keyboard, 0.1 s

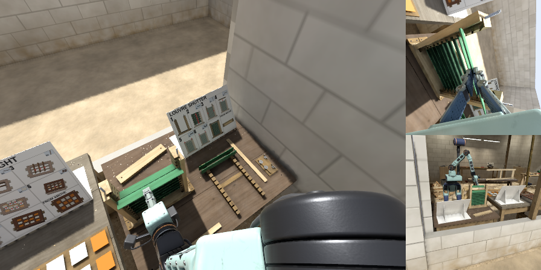R -175 609 212, -47 51 72, -28 -86 42, 4. Base. Camera 948, 1 79 61, 100 -1 0

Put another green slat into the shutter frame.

> a3 f3 w5 x4
